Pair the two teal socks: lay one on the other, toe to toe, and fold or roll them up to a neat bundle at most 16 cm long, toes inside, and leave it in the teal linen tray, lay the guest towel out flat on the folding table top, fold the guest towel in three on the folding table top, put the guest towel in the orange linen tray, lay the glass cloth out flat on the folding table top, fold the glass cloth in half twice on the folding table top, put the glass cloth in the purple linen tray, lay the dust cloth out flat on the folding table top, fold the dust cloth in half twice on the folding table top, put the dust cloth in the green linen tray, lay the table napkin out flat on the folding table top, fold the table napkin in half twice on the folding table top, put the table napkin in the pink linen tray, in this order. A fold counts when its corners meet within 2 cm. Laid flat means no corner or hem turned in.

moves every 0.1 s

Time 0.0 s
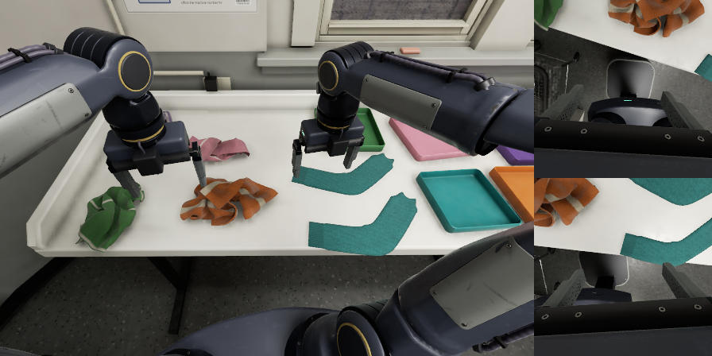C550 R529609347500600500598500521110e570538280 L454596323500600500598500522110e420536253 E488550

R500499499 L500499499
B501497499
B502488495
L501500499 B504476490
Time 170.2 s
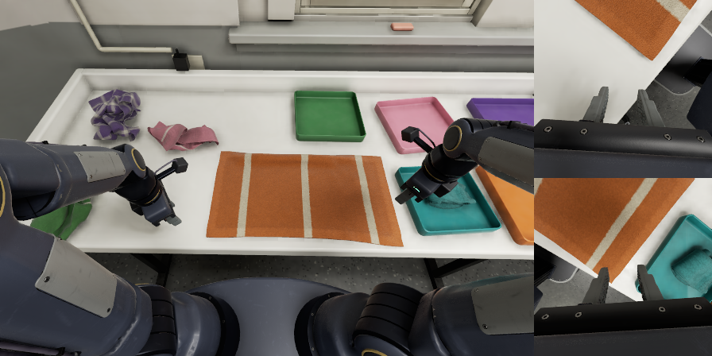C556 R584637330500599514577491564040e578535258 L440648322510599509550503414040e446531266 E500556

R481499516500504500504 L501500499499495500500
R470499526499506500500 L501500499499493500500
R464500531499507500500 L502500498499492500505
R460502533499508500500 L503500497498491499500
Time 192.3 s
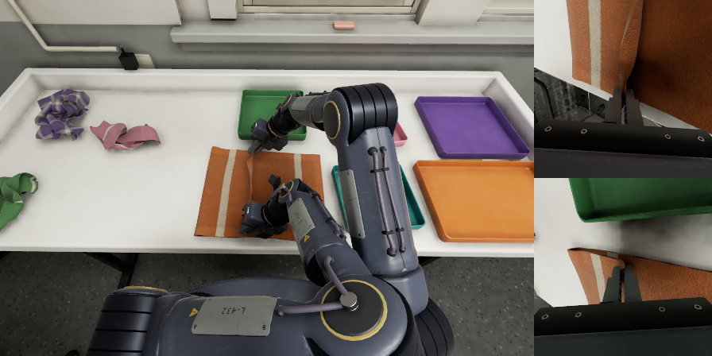C556 R485667389442581503581558497005e535571327 L482667318442582502582558497004e523574253 E500556

R501499500500500504500 L500499498501500504500e500500501
R500498501500500505500 L500499498501500505500e501501501
R500497501500500506500 L500498498501501506500e502503500
R500498501500500506500 L501498497500501506500e503504500
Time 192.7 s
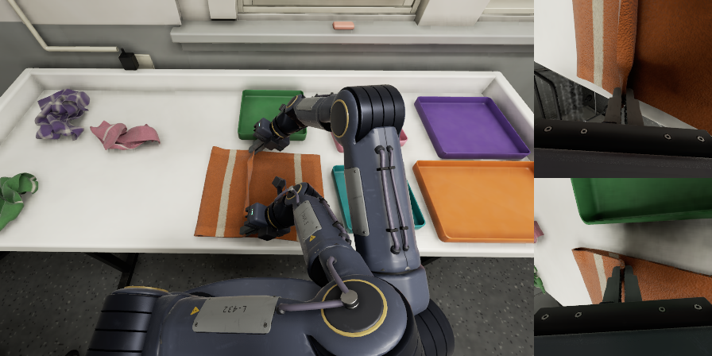C556 R485667389436577502577564496005e538573328 L483667317436577503577564497004e523574253 E500556

R501498500501500506500 L501498497500500506500e502504501
R501498500501500506500 L500499498500500505500e502504502
R500498500500500505500 L500499498501500504500e501502503
R500498500500500503500 L499499498500500503500e500499503
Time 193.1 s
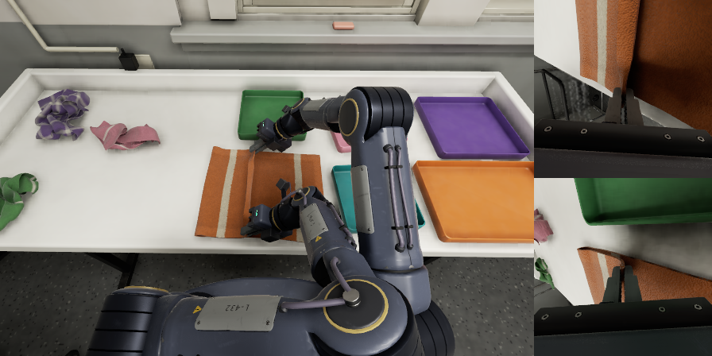C556 R486667390431572502572569497005e542574330 L483667317432573503573568497004e523576253 E500556

R499499499500500502500 L499499498500500502500e500500503
L499499499
hold
hold
R502499499 L502500499e499498503
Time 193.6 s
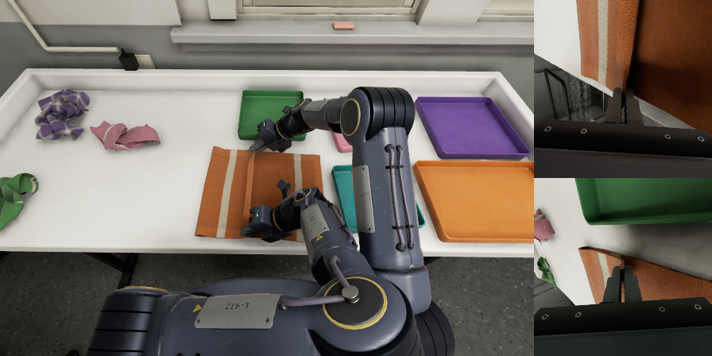C556 R486667390430571502571570497005e543574330 L483667317431572503572569497004e523575254 E500556

R505499499 L505500499e498496505
R508499498501500499500 L507500499e497496506
R509499497 L508500498e498496505
R509499496500500499500 L508500498500499499500e499497504
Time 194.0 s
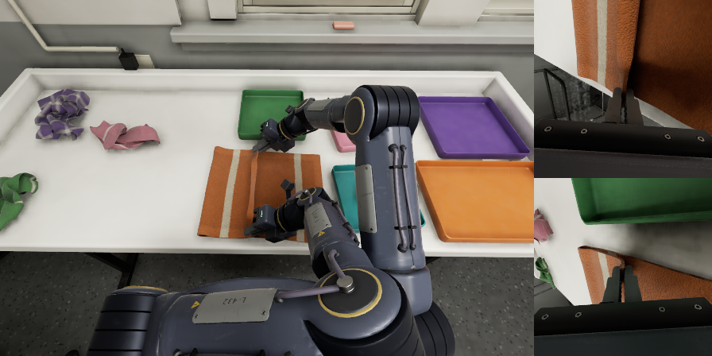C556 R489666389431572503572569497005e545573329 L486667316431572503572569497004e522573255 E500556

R508501497500500498500 L508501499500499498500
R506503498500500497500 L506503499500500498500
R503503498 L504503499500500498500
R501501498500500499500
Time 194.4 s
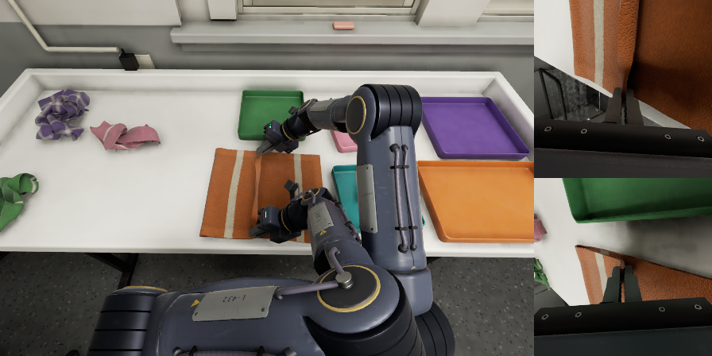C556 R492668388433574503574567497005e545573329 L489668316433574503574567498004e522573256 E500556

L500500499
hold
hold
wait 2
R496497499500500500515 L496498499500500500515
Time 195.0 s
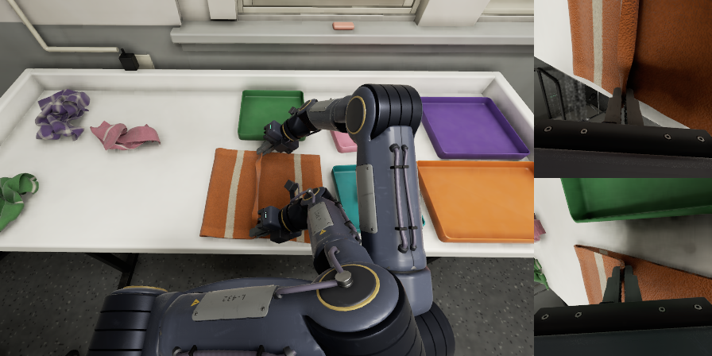C556 R492668388433575503574567497005e545572329 L489668316433574502574567498004e522573256 E500556

R494495499500500500519 L494495499500500500519
R495492499 L496492499
R500491499500500500517 L500491499500500500517
R506490499 L505490499
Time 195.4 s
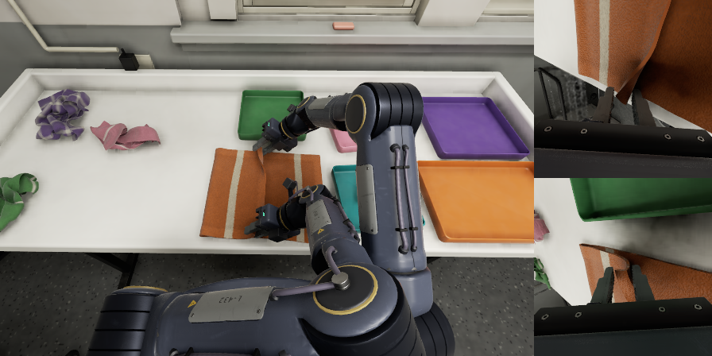C556 R491665388433575503574567497025e544571328 L488665316433575502575567498025e521571256 E500556

R509491499 L509490499
R511492499 L511492499
R509494498 L509494499
R505496499 L505497499
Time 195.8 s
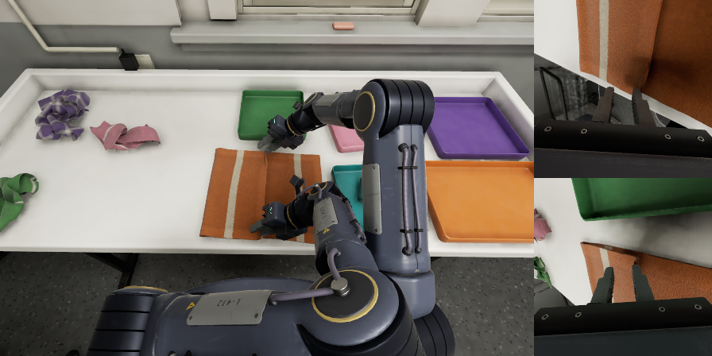C556 R495662388433575503574567497025e546569327 L492662316433574502574567498025e520570254 E500556

R501498499
hold
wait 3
R498499499
hold
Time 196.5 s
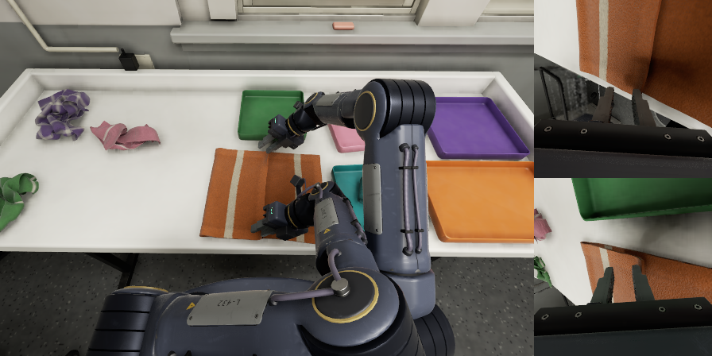C556 R495662388433575503574567497025e547569327 L492662316433574502574567497025e521570254 E500556

hold
hold
R509494497500500497505 L499496499500500498505
R520488494500500495500 L497492499500501495504
